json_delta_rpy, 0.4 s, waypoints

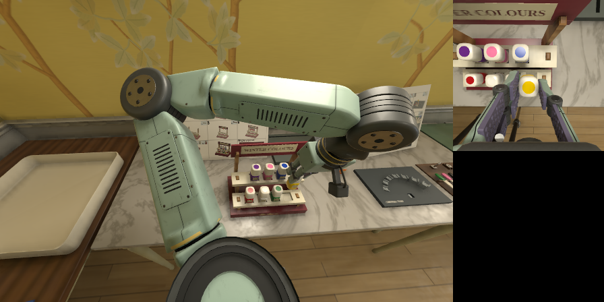R 509 -177 192, 30 5 -95, 15 -99 0, 28. Base. Camera 237 7 548, 70 6 -72, 9 -100 0

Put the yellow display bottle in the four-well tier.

{"arm": {"position": {"x": -1.7, "y": -7.4, "z": -57.7}, "rotation": {"roll": -0.6, "pitch": 0.1, "yaw": -0.2}, "grip": 0.00}}
